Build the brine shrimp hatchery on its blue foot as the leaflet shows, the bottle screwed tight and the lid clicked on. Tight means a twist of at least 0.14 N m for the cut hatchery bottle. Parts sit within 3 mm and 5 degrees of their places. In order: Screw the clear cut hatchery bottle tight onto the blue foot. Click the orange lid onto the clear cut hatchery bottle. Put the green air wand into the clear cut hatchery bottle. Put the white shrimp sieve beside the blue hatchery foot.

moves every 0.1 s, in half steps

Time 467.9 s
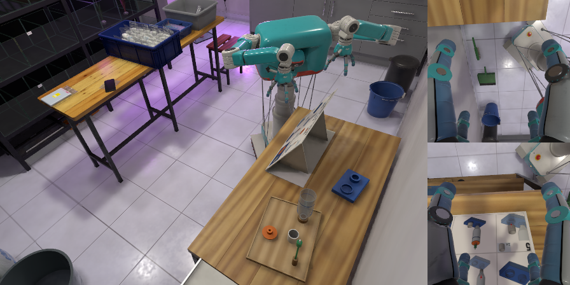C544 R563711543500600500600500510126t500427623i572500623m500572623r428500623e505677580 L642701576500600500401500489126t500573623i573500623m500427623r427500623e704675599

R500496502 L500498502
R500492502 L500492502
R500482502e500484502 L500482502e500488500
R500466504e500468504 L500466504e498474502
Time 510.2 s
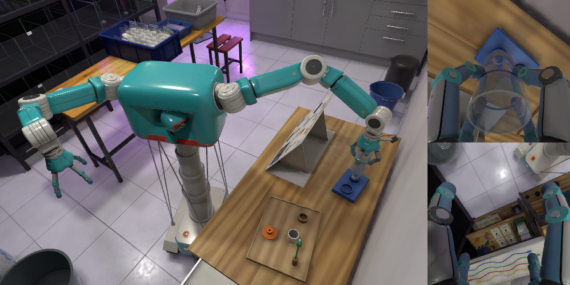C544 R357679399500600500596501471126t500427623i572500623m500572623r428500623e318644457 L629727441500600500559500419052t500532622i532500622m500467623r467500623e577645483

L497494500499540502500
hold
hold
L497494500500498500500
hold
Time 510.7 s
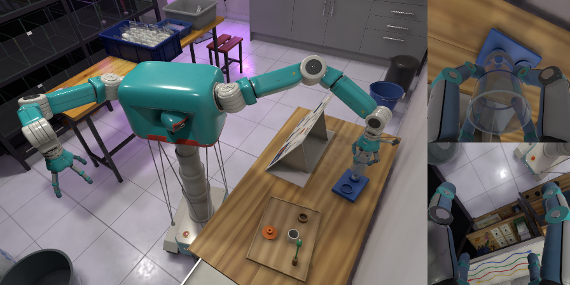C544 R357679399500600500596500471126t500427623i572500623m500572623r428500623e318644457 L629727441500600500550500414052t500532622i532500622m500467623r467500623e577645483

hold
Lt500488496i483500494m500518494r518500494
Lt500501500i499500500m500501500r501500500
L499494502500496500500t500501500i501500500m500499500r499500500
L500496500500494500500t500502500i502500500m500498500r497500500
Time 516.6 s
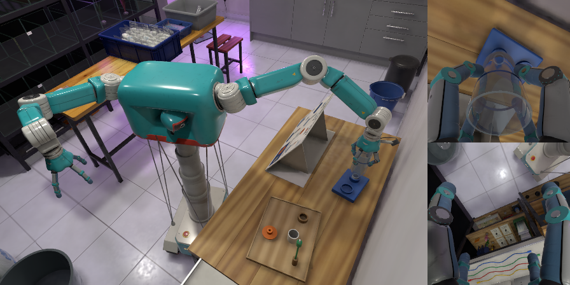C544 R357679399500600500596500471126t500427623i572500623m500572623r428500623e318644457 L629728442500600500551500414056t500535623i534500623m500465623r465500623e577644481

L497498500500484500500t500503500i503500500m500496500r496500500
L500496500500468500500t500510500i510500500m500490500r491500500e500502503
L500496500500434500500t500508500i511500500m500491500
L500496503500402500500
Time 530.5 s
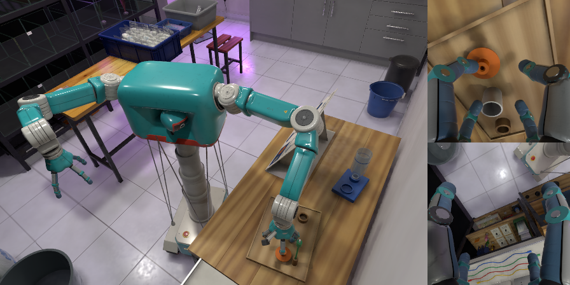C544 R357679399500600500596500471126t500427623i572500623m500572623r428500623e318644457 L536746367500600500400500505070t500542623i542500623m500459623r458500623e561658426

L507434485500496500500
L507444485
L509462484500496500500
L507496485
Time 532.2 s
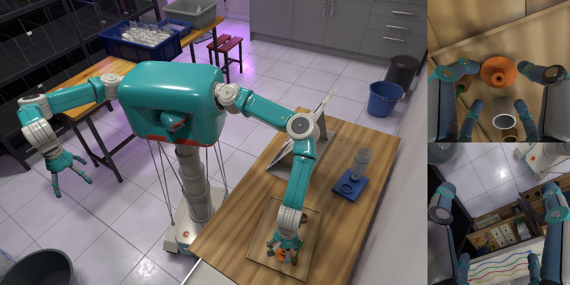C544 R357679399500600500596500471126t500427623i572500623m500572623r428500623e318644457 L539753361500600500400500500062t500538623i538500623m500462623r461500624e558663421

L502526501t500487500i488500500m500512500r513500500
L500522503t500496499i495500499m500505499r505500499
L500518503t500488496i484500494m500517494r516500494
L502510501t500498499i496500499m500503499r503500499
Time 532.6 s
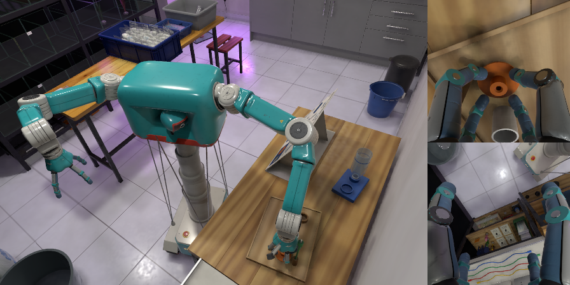C544 R357679399500600500596500471126t500427623i572500623m500572623r428500623e318644457 L539758361500600500400500500038t500526622i526500622m500474622r474500622e556666420

Lt500491497i488500496m500512496r512500496
Lt500502502i502500503m500497503r498500503
Lt500497500i496500499m500505499r505500499
Lt500504502i505500502m500495502r495500502
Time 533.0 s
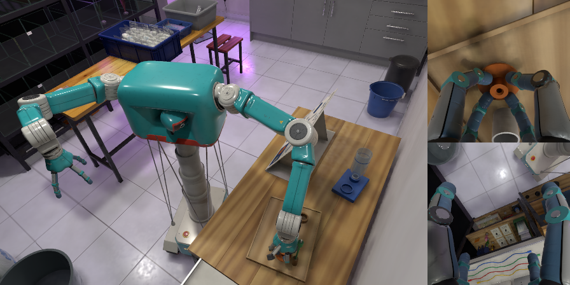C544 R357679399500600500596500471126t500427623i572500623m500572623r428500623e318644457 L539759361500600500400500500027t500521622i520500621m500480622r480500621e556666420

Li503500501m500497501r497500501
L500496503499498502500t500495501i495500502m500505502r505500502
Lt500497500i499500500m500501500r501500500
L502496501500498500500t500491497i488500495m500513495r513500495
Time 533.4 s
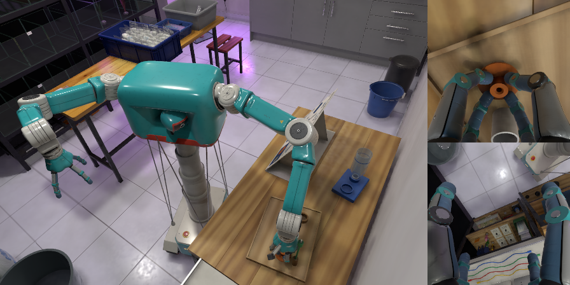C544 R357679399500600500596500471126t500427623i572500623m500572623r428500623e318644457 L539759362500600499400500499024t500519623i519500623m500481623r481500623e557666420

L500496500t500483491i476500486m500524486r524500486
Lt500479488i471500482m500529482r529500482
Li474500484m500525484r526500484
Li475500484r525500484
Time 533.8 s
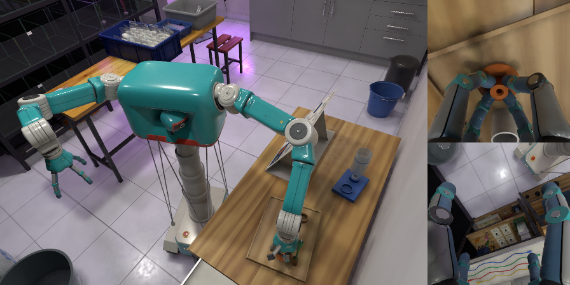C544 R357679399500600500596500471126t500427623i572500623m500572623r428500623e318644457 L539759361500600500400500498015t500515621i514500621m500486620r486500621e556666420

L500480503
L500454503
L500426506
L499404510
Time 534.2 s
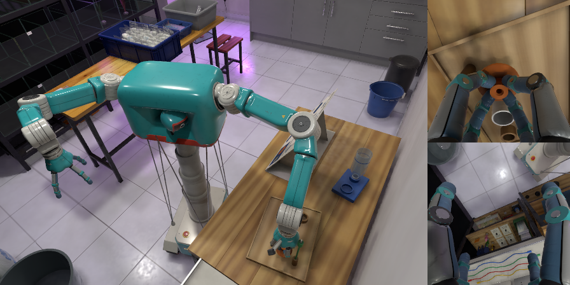C544 R357679399500600500596500471126t500427623i572500623m500572623r428500623e318644457 L539748362500600500400500498015t500515621i514500621m500486620r486500621e559661422

L500392516
L502392523
L502392528
L504394532
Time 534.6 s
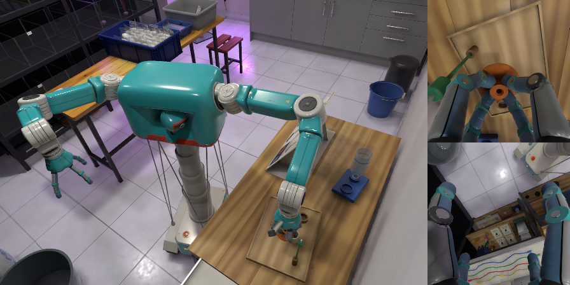C544 R357679399500600500596500471126t500427623i572500623m500572623r428500623e318644457 L539725367500600499400500498015t500515621i514500621m500486620r486500621e564651430

L504396538
L508400543
L509400548
L510402550
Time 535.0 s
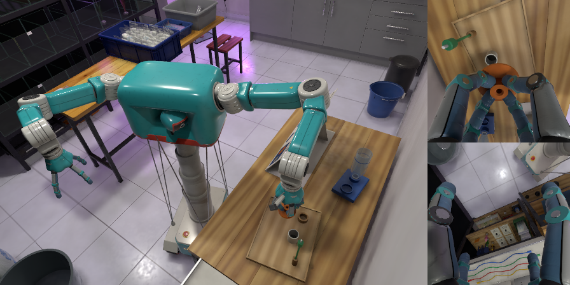C544 R357679399500600500596500471126t500427623i572500623m500572623r428500623e318644457 L540704376500600499400500498015t500515621i514500621m500486620r486500621e569643441

L510404553
L514406557
L519408558
L522410561
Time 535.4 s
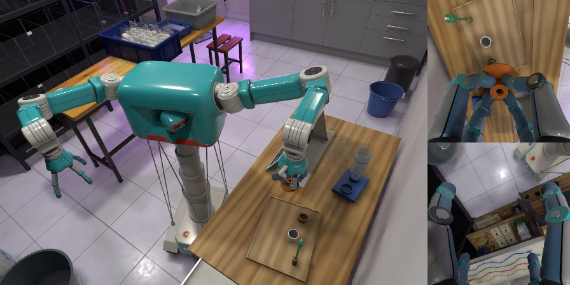C544 R357679399500600500596500471126t500427623i572500623m500572623r428500623e318644457 L544684389500600499400500498015t500515621i514500621m500486620r486500621e572639453

L525412563
L528416566e512502547
L532420567
L538424567
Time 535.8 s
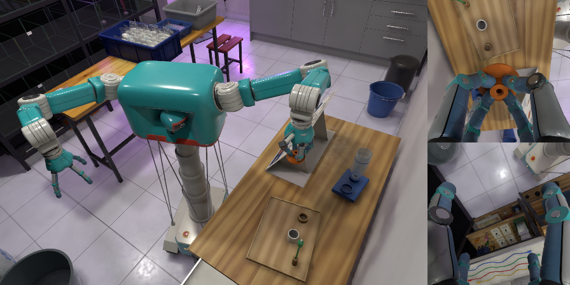C544 R357679399500600500596500471126t500427623i572500623m500572623r428500623e318643457 L550667403500600499400500498015t500515621i514500621m500486620r486500621e575639465

L543430566503502500500
L544438562e498484554
L547446559e490466567
L556448564e480456578
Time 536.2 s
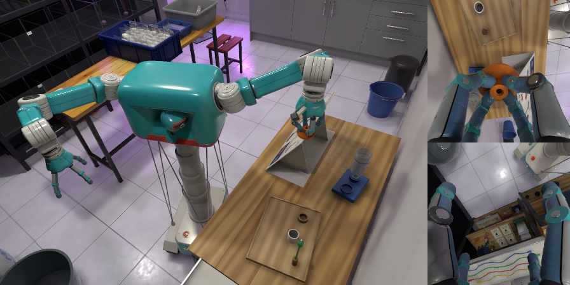C544 R357679399500600500596500471126t500427623i572500623m500572623r428500623e318644457 L560654417500600500400500499015t500515621i514500621m500486620r486500621e574635477

L565450566e475456579
L576458565e472462573
L583470560e475474560
L589484556e481486547
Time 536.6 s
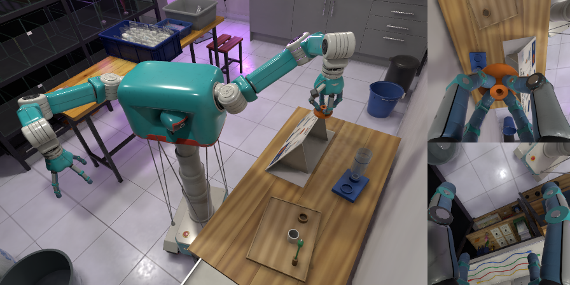C544 R357679399500600500596500471126t500427623i572500623m500572623r428500623e318644457 L576647430499600500400499499015t500515621i514500621m500486620r486500621e569628492

L595498549e490496531
L597514541
L598526534498500499500
L594540525
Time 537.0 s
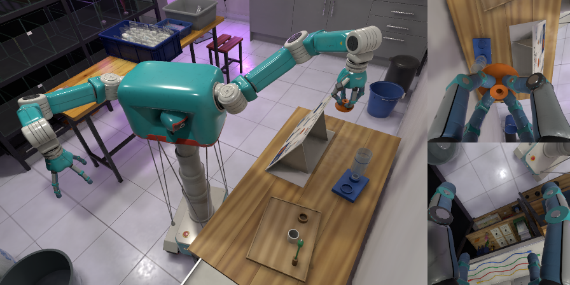C544 R357679399500600500596500471126t500427623i572500623m500572623r428500623e318644457 L597651439499600500400499499015t500515621i515500621m500486620r486500621e568628497

L591550520
L583562513
L574570508
L567578505
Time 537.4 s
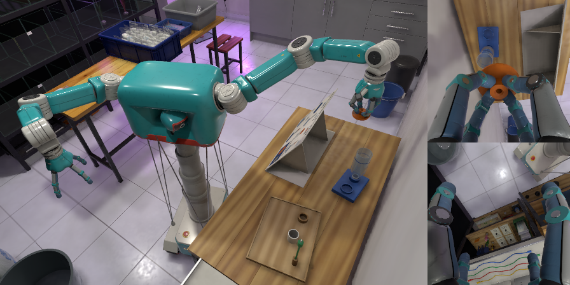C544 R357679399500600500596500471126t500427623i572500623m500572623r428500623e318644457 L615666442499600500400499499015t500515621i515500621m500486620r486500621e570632495

L561582502
L552588500
L544592498e515532486
L537596497e513532488
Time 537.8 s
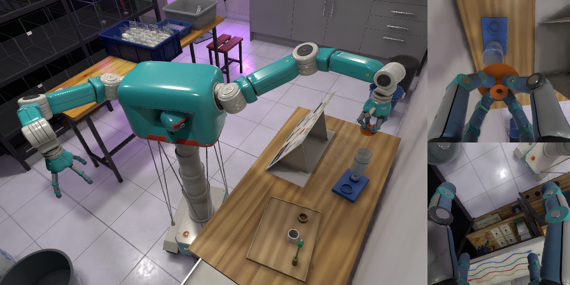C544 R357679399500600500596500471126t500427623i572500623m500572623r428500623e318644457 L626686442499600500400499499015t500515621i515500621m500486620r486500621e573638492

L528598498e512530489
L518594500
L508584499
L504564501
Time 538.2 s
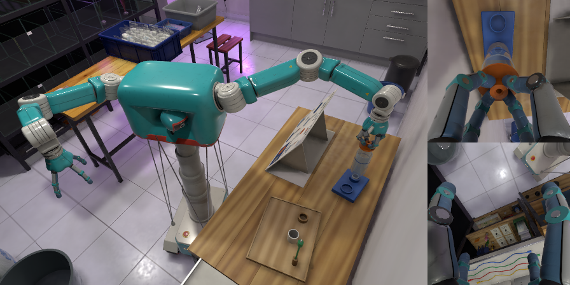C544 R357679399500600500596500471126t500427623i572500623m500572623r428500623e318644457 L629707441499600500400499499015t500515621i515500621m500486620r486500621e576644489

L502544501
L500520500
hold
L499496502
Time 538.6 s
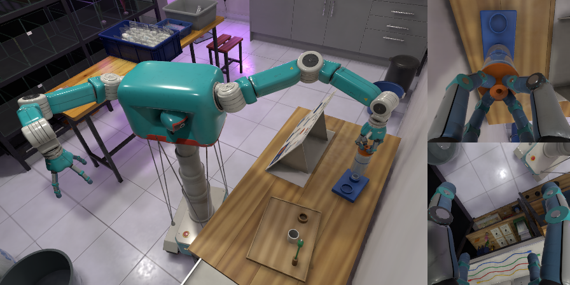C544 R357679399500600500596500471126t500427623i572500623m500572623r428500623e318644457 L629711441500600500400500499015t500515621i515500621m500486620r486500621e576645489

hold
L502498501
L503502503499500502500
L503506503
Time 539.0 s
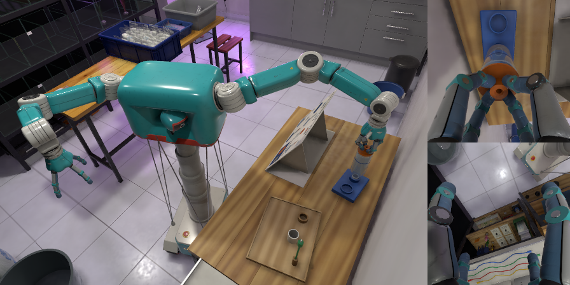C544 R357679399500600500596500471126t500427623i572500623m500572623r428500623e318644457 L629712442499600499400499499015t500515621i515500621m500486620r486500621e576645489

L503506503499500502500
L500506503m500524485r525500482
L499506502
L499506502
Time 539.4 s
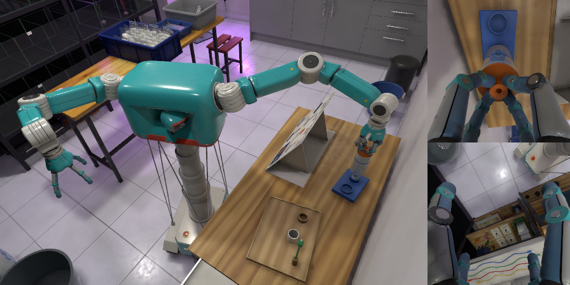C544 R357679399500600500596500471126t500427623i572500623m500572623r428500623e318644457 L629714442499600499400499499015t500515621i515500621m500486621r486500620e576646488

L502506501
L502508501i474500482r524500484
L502510501
L503514503
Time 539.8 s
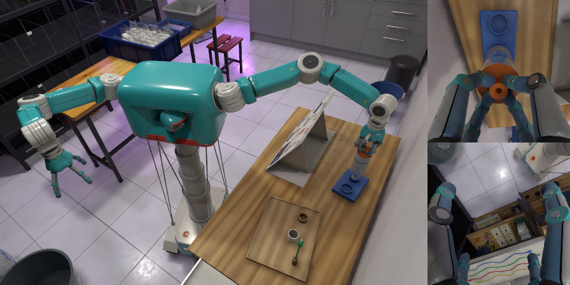C544 R356679399500600500596500471126t500427623i572500623m500572623r428500623e318644457 L629715442499600499400499499015t500515621i515500621m500487620r487500620e577646488

L503516503
L503500500500500500500
hold
L502504501i474500483m500524484
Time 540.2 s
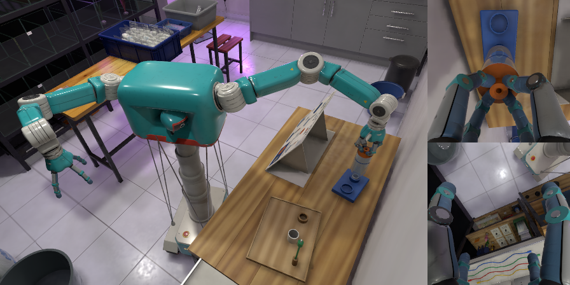C544 R357679399500600500596500472126t500427623i572500623m500572623r428500623e318644457 L629714441499600499400499499015t500515621i515500621m500487620r487500620e576646488

hold
hold
L504502501500500503500
L502502501
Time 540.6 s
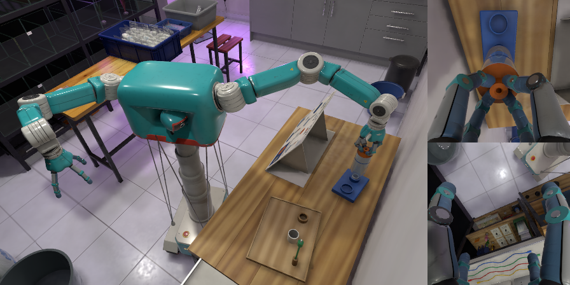C544 R356679399500600500596500471126t500427623i572500623m500572623r428500623e318644457 L629714441499600499400499499015t500515621i515500621m500487620r487500620e577646488

L500502503
L500500506
L499498504
L497500503
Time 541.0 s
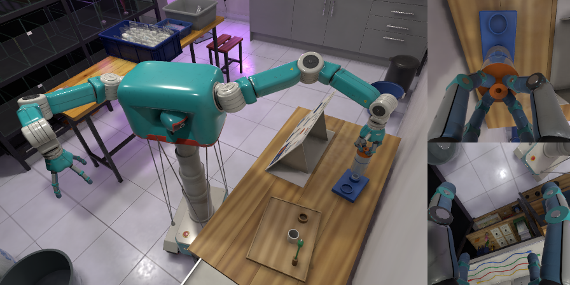C544 R357679399500600500596500471126t500427623i572500623m500572623r428500623e318644457 L629715442499600499400499499015t500515621i515500621m500487620r487500620e576646489

L497500500
hold
hold
L498500499m500525483
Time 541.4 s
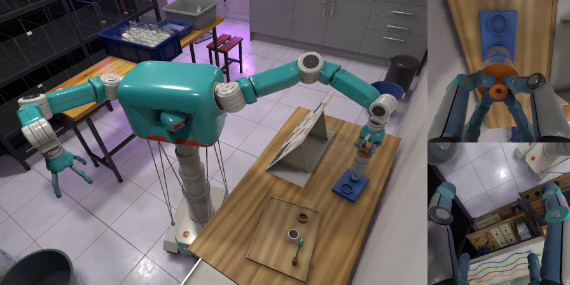C544 R357679399500600500596500471126t500427623i572500623m500572623r428500623e318644457 L629715442499600499400499499015t500515621i515500621m500486620r487500620e576646489

L498502499
L498504499
L500506500
L499510502
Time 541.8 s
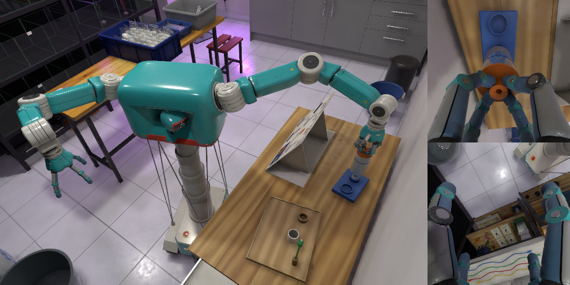C544 R356679399500600500596500471126t500427623i572500623m500572623r428500623e318644457 L629715442499600499400499499015t500515621i515500621m500486620r486500620e577646488

L499514502
L500518500
L502500501500500500500
L500498500
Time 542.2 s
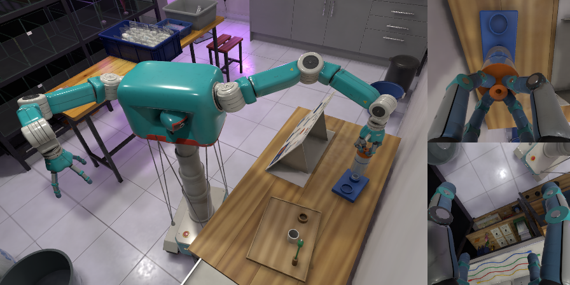C544 R357679399500600500596500471126t500427623i572500623m500572623r428500623e318644457 L629715442499600498400499499015t500515621i515500621m500486620r486500620e577646488

L500502500
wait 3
L502498501
hold
hold
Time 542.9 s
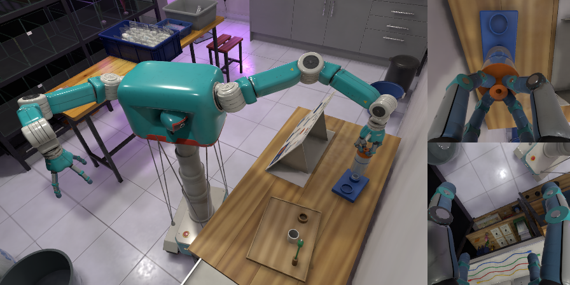C544 R357679399500600500596500471126t500427623i572500623m500572623r428500623e318644457 L629715442499600498400499499015t500515621i515500621m500486621r486500620e576646488

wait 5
Lt500483490i476500484m500524485r523500485
L499500502t500492496i487500494m500512494r512500494
L497500500502498501500t500501500i500500501m500501500r501500500
L499502502502500501500t500502500i501500500m500499500r499500500
L499502502t500503500i502500500m500498500r498500500
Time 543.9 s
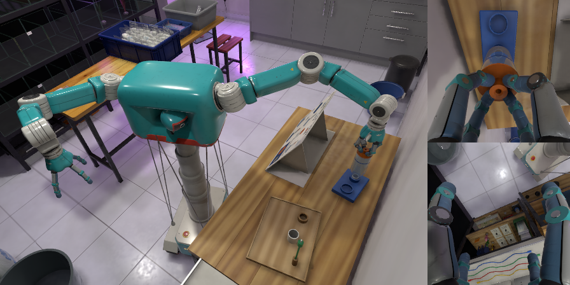C544 R357679399500600500596500471126t500427623i572500623m500572623r428500623e318644457 L629715442498600499400498498018t500516621i516500622m500485621r485500621e577646488

L499500502500502500500t500503500i503500500m500497500r497500500
L499496502t500509501i510500501m500489501r490500501
L499478502t500518501i523500501m500477501r479500501
L497462497t500521502i525500501m500473501r477500502
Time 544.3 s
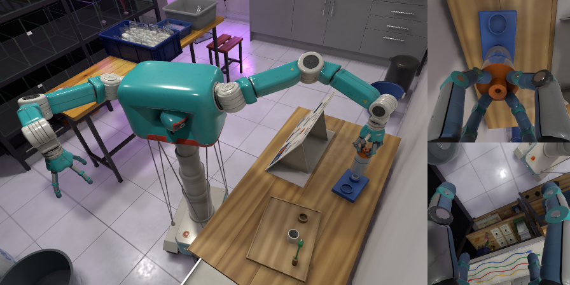C544 R357679399500600500596500471126t500427623i572500623m500572623r428500623e318644457 L629714442498600499400498499037t500526622i525500622m500475622r476500622e576645488

L483456483i517500500m500482501
L466462466i508500500m500492500
L448470447m500499500
L434476436
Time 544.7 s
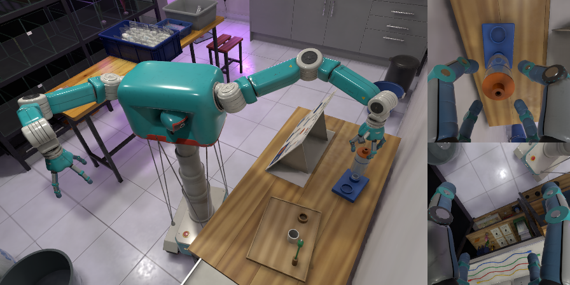C544 R357679399500600500596500471126t500427623i572500623m500572623r428500623e318644457 L622706434499600499400499499069t500541624i542500623m500458623r459500623e575642488

L426482429r499500500e500494484
L426486426e504500474
L429490426
L428492428
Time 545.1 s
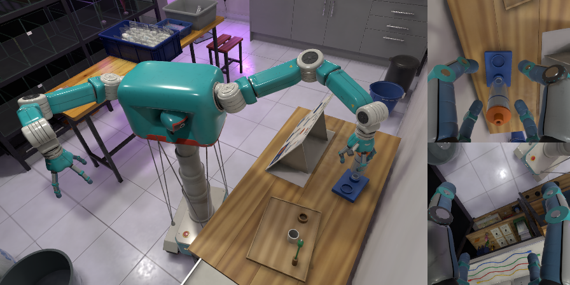C544 R357679399500600500596500471126t500427623i572500623m500572623r428500623e318644457 L607704418499600499400499499069t500541624i542500623m500459623r459500623e576640483

L425492428
L426494426500500500500
L428496428
L428498428
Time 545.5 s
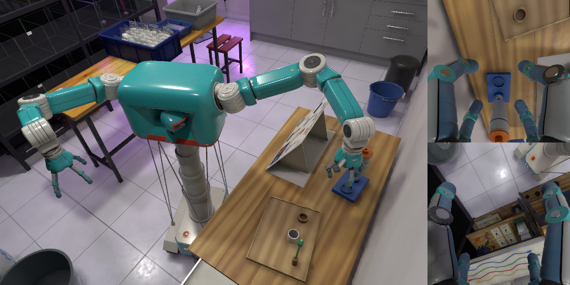C544 R357679399500600500596500471126t500427623i572500623m500572623r428500623e318644457 L591703402499600499400499499069t500541624i542500623m500459623r459500623e576640472

L428498428500500500500
L428498428
L428498428
L428500428500500500500
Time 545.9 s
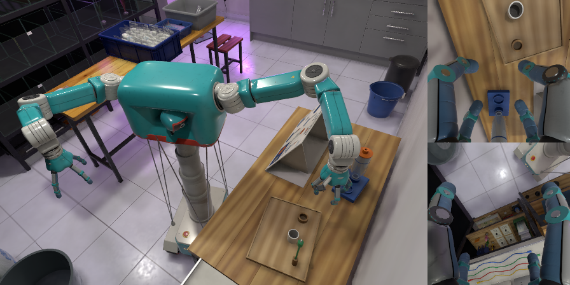C544 R357679399500600500596500471126t500427623i572500623m500572623r428500623e318644457 L575703385499600499400499499069t500541624i542500623m500459623r459500623e574641457

L426502429
L426504429
L428506428e464504422
L429506429e459504422
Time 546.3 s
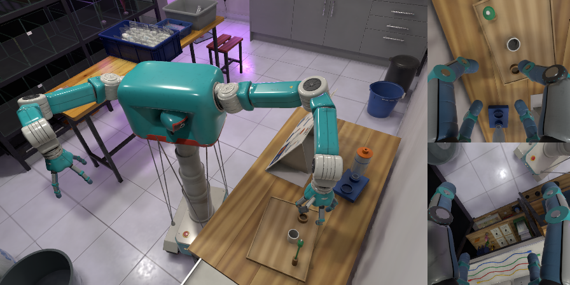C544 R357679399500600500596500471126t500427623i572500623m500572623r428500623e318644457 L559705369499600500400499499069t500541624i542500623m500459623r459500623e568642440

L433508434
L443514446501500498500
L460516461
L477518478
